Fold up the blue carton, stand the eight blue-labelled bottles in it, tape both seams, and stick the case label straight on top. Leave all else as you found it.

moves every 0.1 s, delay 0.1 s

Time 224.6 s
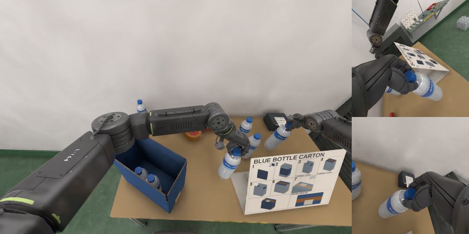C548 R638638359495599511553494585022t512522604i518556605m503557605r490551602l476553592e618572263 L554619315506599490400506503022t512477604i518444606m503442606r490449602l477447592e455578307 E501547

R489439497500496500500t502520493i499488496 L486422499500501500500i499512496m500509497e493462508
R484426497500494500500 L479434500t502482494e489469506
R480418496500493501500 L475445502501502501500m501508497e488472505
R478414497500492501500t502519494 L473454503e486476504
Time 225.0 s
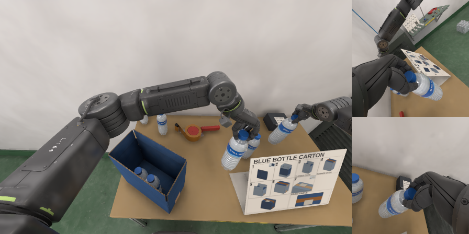C548 R635621359495599510550494586022t512522604i517556605m503557605r490551602l476553592e620566259 L551595315505599490400506504022t512478604i518444605m503442605r490449602l477447592e452565310 E501547

R476413496500491501500e503479498 L471459503501502501500e483475503
R474413496500490500500e501477503 L470461503500502501500e480472503
R466417495500487500500e498483504 L467463503501503501500e475467500
R455424494500482500500e497484510 L462466501501503501500e470467498
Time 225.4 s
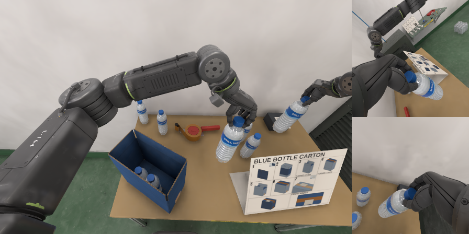C548 R628593358493599510542494591022t512522604i517556605m503557605r490551602l476553592e622558256 L542580316504600491400505506022t512478604i518444605m504442605r490449602l477447592e446556311 E501547

R441440493500477500500e496488512 L457473500501503501500e468477497
R427458493500471500500e495491513 L453481498500503501500e463486495
R418476492500468500500e494495515 L452489496500503502500
R413488492500466501500 L452494495
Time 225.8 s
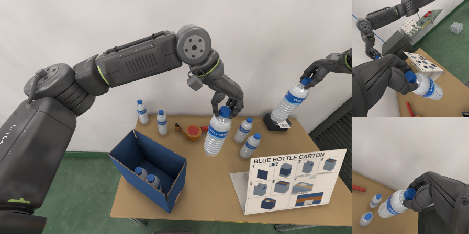C548 R612573357492599508520493598022t512522604i517556605m503557605r490551602l476553592e622554259 L530572317503600492400504509022t512478604i518444605m504442605r490449602l477447592e435548311 E501547

R411494492499465501500 L453497492499502501500t503481494e461497490
R411497491499465501500 L455498489499503500500e461496488
R411498491500464501500 L454498486e458498485
R410498491500464501500 L453498483499503500500e460503484
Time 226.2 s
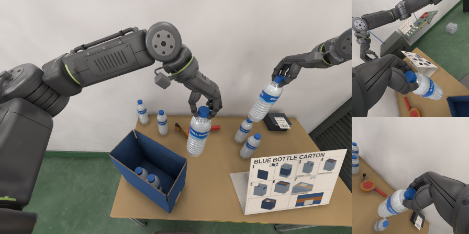C548 R584571355490599504482494598022t512522604i517556605m503557605r490551602l476553592e620554264 L515571315502600492401503512022t513478604i518444605m504443605r490449602l477447592e421547307 E501547

R412498491500465501500 L450498478498503499500e457506480
R415498492500467501500 L447498472498503499500e453508475
R426498492500471501500 L448499469497503498500e452509471
R440497493500477501500 L453499469
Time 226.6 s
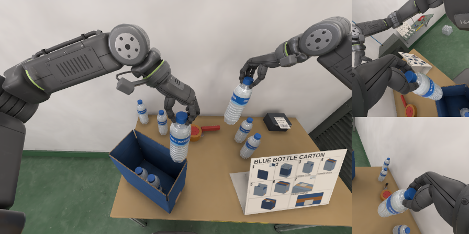C548 R556571352489599499445494584022t512522604i517556605m503557605r490551602l476553592e613555275 L500570309503600491401504515022t513478604i518444605m504443605r490449602l477447592e407548301 E501547

R459498495500484501500 L465499476498502499500
R477498496 L480499485
hold
hold
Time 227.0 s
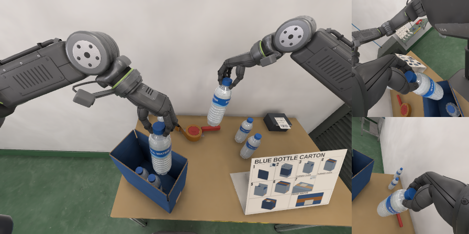C548 R541570351489599497429494570022t512522604i517556605m503557605r490551602l476553592e608555284 L487570301504599490402506517022t513478604i518444605m504443605r490449602l477447592e396550293 E501547

L501498498499500500500
hold
L499498498
hold
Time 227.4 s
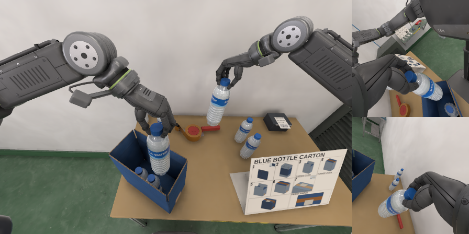C548 R540571351488599497428494569022t512522604i517556605m503557605r490551602l476553592e607555284 L487571301504599489402506517022t513478604i518444605m504443605r490449602l477447592e394551292 E501547

L499498498
L499498498
R500498498
hold
